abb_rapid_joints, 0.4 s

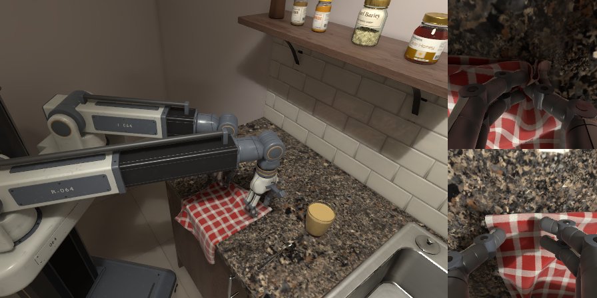R joints -25 91 264 0 -91 157, 666 121 53, -1 -1 -100, -67 -74 2, 37, tips 0 -27 145, 12 26 146, -12 27 146. L joints 8 87 66 1 -88 -146, 531 234 25, -1 -2 -100, 74 67 -2, 0, tips 0 9 144, 12 -2 145, -12 -2 146. Torso joints 692. Camera 646 -485 744, -14 78 -61, 98 19 2
T_ROB_R: MoveAbsJ [-25.5,90.5,263.9,-0.5,-91.3,157.5], vmax, fine, tool0;
T_ROB_R: g_MoveTo 36.6;
T_ROB_R: Set_thumb [0.0,-27.2,145.5];
T_ROB_R: Set_index [11.5,26.4,146.4];
T_ROB_R: Set_middle [-11.5,26.6,146.5];
T_ROB_L: MoveAbsJ [8.0,87.5,66.1,1.0,-87.9,-146.1], vmax, fine, tool0;
T_ROB_L: g_MoveTo 0.0;
T_ROB_L: Set_thumb [0.0,9.1,144.0];
T_ROB_L: Set_index [11.5,-1.6,145.2];
T_ROB_L: Set_middle [-11.5,-2.3,145.7];
Set_torso [691.9];

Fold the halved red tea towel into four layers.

T_ROB_R: MoveAbsJ [-26.4,88.2,264.3,-0.5,-89.1,157.7], vmax, fine, tool0;
T_ROB_R: g_MoveTo 37.0;
T_ROB_R: Set_thumb [0.0,-26.7,145.6];
T_ROB_R: Set_index [11.5,26.1,146.3];
T_ROB_R: Set_middle [-11.5,26.3,146.4];
T_ROB_L: Set_thumb [0.0,-20.3,124.8];
T_ROB_L: Set_index [11.5,19.4,132.7];
T_ROB_L: Set_middle [-11.5,21.8,131.2];
